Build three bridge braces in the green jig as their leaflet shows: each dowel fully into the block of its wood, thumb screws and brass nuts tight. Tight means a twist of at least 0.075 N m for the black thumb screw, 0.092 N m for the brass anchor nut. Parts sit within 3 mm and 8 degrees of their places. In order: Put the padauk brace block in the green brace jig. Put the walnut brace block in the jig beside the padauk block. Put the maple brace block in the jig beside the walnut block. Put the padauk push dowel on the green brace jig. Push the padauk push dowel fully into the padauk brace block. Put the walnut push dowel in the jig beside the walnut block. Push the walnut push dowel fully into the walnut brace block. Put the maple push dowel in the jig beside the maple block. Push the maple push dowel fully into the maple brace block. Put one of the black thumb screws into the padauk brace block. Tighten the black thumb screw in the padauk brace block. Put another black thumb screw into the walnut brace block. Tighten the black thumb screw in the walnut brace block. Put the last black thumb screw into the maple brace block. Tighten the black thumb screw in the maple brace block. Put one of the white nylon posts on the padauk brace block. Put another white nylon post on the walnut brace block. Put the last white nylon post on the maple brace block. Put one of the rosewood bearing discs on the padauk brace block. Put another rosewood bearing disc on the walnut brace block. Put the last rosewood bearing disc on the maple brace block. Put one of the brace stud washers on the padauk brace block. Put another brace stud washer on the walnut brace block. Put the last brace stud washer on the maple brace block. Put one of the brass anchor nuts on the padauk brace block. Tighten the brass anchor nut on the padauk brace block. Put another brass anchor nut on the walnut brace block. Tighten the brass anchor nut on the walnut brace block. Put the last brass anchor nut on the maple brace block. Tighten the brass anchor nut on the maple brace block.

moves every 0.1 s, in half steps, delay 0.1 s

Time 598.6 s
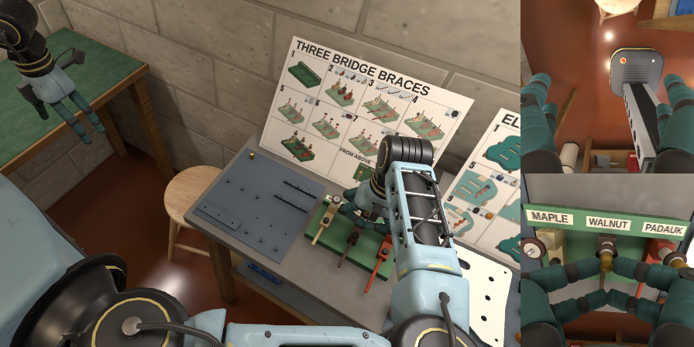C554 R558656332500600501585500447006t519488608i519511609m481506608r481494608e540595257 L401628376500600500585500447112t519566631i519434631m481434631r481566631e332544360

R485500516498626500500
R488500513498596500500
R493500508500568500500
R497500505500538500500
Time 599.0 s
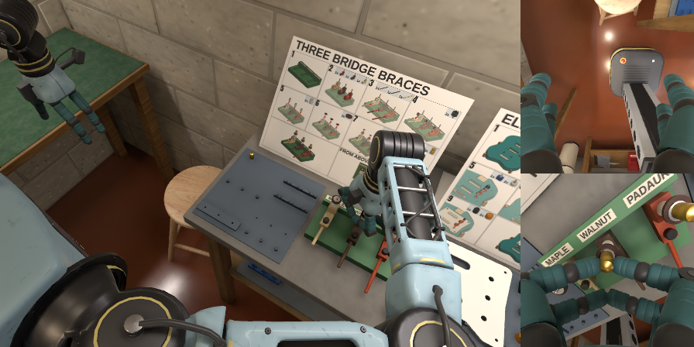C554 R556656334500600500533500406006t519488608i519511609m481506608r481494608e540596259 L401628376500600500585500447112t519566631i519434631m481434631r481566631e332544360

hold
hold
hold
hold
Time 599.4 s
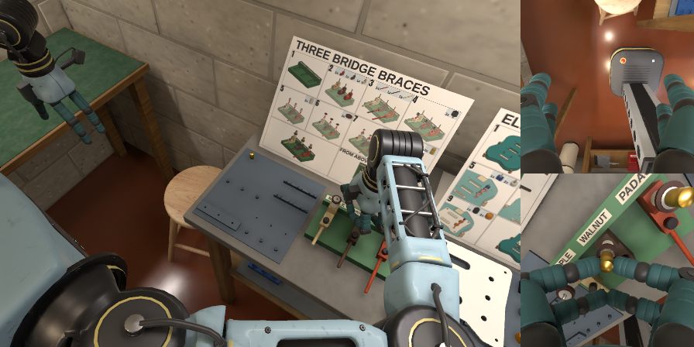C554 R556656335500600500522500402006t519488608i519511609m481506608r481494608e539596260 L401628376500600500585500447112t519566631i519434631m481434631r481566631e332544360

Ri500497499
Rt500501500i500499500m500499500r500501500
Rt500499500i500501500m500501500r500499500
Rt500497500i500503500m500503500r500497500
Rt500495500i500505500m500505500r500495500
Rt500493500i500506500m500509500r500491500
R498500498t500497500
Ri500501500r500495501
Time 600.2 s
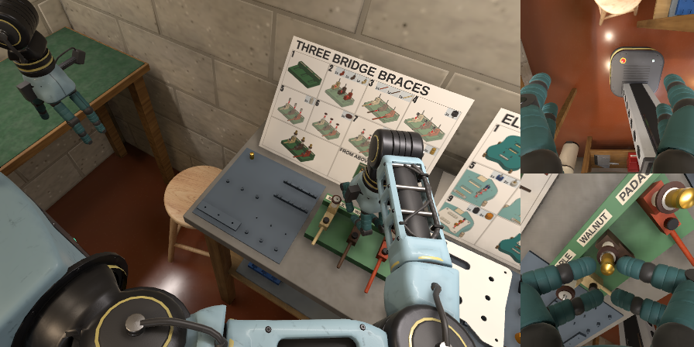C554 R556656335500600500522500402018t519482609i519517609m481513608r481487608e539596260 L401628376500600500585500447112t519566631i519434631m481434631r481566631e332544360

R498498498500498500500t500501500m500503501
R499496496500488500500
R501496494500472500500r500499500e501488496
R504494489500434500500
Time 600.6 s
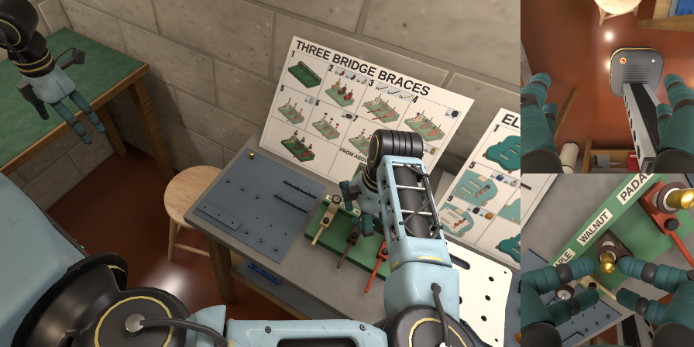C554 R556656335500600500526500403018t519483609i519517609m481517609r481484609e539596260 L401628376500600500585500447112t519566631i519434631m481434631r481566631e332544360

R507494484500396500500
R513492483500368500500
R517494482500356500500
R520494488500352500500
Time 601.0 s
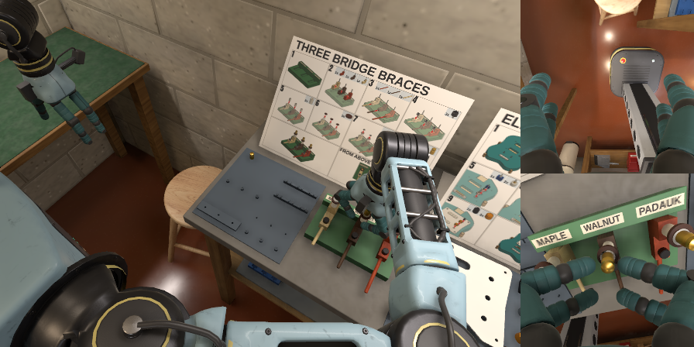C554 R557655332500600500574500433018t519483609i519517609m481517609r481483609e540595258 L401628376500600500585500447112t519566631i519434631m481434631r481566631e332544360

R521494491500352500500
R522494497500350500500
R523494501500350500500e501494512
R522492506500350500500e502490520
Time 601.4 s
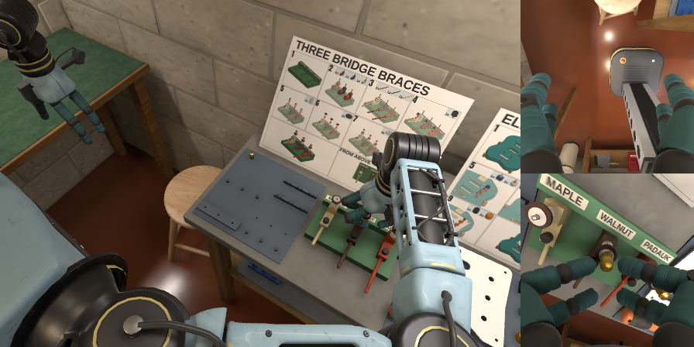C554 R561655331500600500599500510018t519483609i519517609m481517609r481483609e540595258 L401628376500600500585500447112t519566631i519434631m481434631r481566631e332544360

R519492510500350500500
R516492515500350500500
R512494518500352500500i500499500m500499499r500501500
R507494521500352500500t500501500i500500501m500500499r500501500
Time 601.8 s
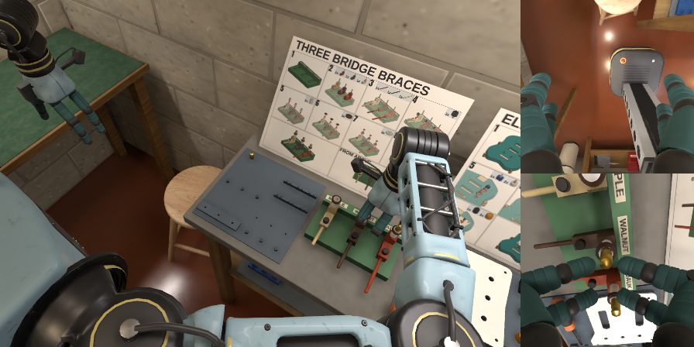C554 R564654333499600500558501582018t519483609i519517609m481517609r481483609e540594260 L401628376500600500585500447112t519566631i519434631m481434631r481566631e332544360

R503494522500350500500t500500501i500499500m500499500
R499496523500350500500t500502499i500497498m500497498r500503498
R494498522502350500500t500501500i500499499m500500501r500501500e499494523
R488498519502350500500t500502499i500497499m500498499r500503499
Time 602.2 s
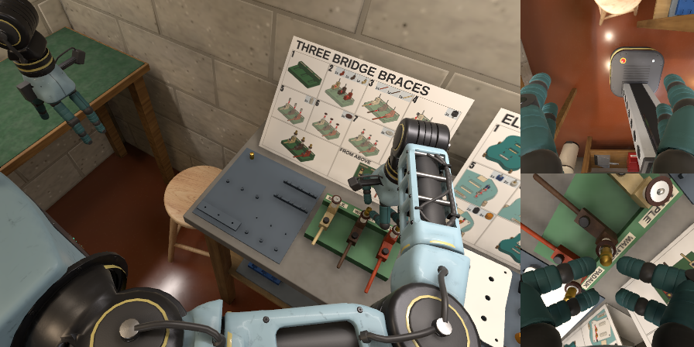C554 R565653337500600499477501597015t519484609i519515608m481515608r481485608e540594265 L401628376500600500585500447112t519566631i519434631m481434631r481566631e332544360

R483498516500350500500t500500501i500501501m500501501r500499501
R480498512500352500500t500501499i500498499m500498499r500502499
R478498511500352500500t500500501i500501501m500500501r500499501
R475500505500350500500t500501499i500498499m500498499r500502499
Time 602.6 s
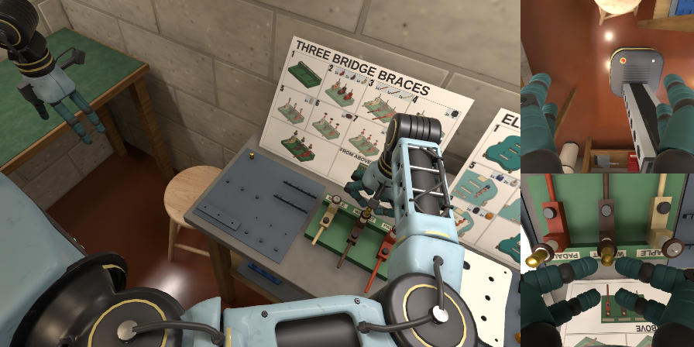C554 R562653340500600499412500547013t519485608i519514608m481515608r481486608e539593267 L401628376500600500585500447112t519566631i519434631m481434631r481566631e332544360

R474500502500350500500t500502501i500499501m500498501r500501501e499498496
R476498495502350500500t500501499i500498499m500498499r500502499e502494489
R477498491502354500500t500502501i500499501m500499501r500501501e503490485
R481498486500362500500t500501499i500498499m500498499r500502499
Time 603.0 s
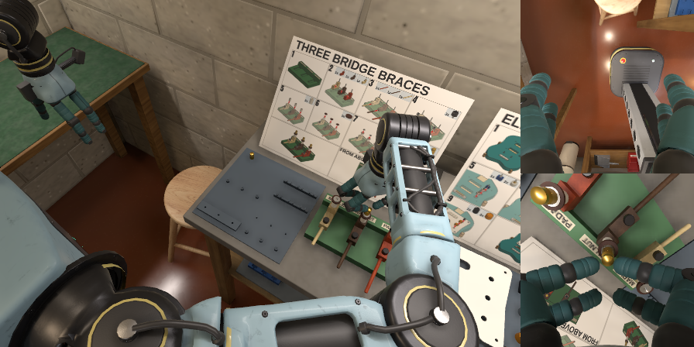C554 R559653340500600500406500465011t519486609i519513608m481513608r481487608e539593266 L401628376500600500585500447112t519566631i519434631m481434631r481566631e332544360

R484498485500378500500t500500501i500501501m500500501r500499501
R487498488500406500500t500501501i500500501r500500501
R492500490500434500500t500501501
R494500493500462500500t500501500
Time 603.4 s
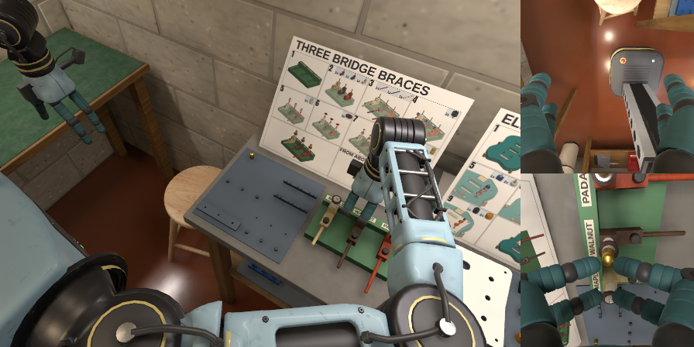C554 R556653338500600500447500415010t519487610i519513609m481513609r481487609e540593264 L401628376500600500585500447112t519566631i519434631m481434631r481566631e332544360

hold
R498498498
hold
hold
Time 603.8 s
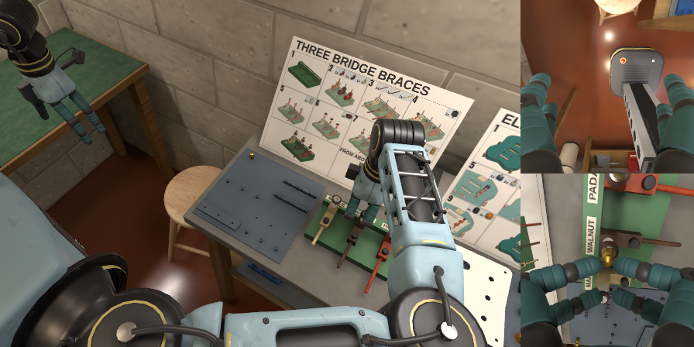C554 R556653338500600500458500409009t519488609i519513609m481513609r481488609e540593263 L401628376500600500585500447112t519566631i519434631m481434631r481566631e332544360

hold
Rt500505500i500495500m500495500r500505500
hold
Rt500505500i500495500m500495500r500505500
Rt500500499i500500499m500495500r500505500
Rt500501499i500498498m500499499r500501499
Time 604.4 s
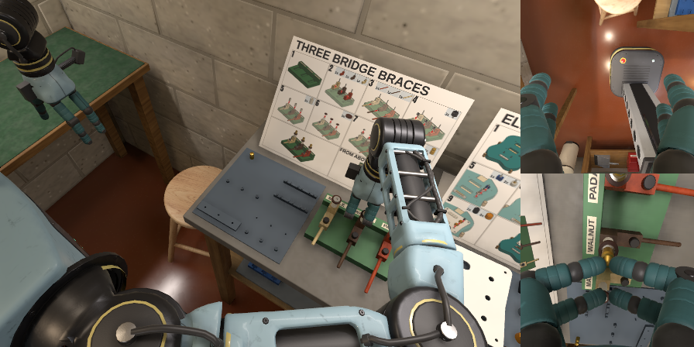C554 R556653338500600500457500410002t519492610i519510610m481508609r481492609e540592263 L401628376500600500585500447112t519566631i519434631m481434631r481566631e332544360

Rt500503497i500495496m500497497r500503497
R498500498500506500500t500503498
R500500500500518500500
R503502503500548500500t500504498i500494497m500497498r500503498
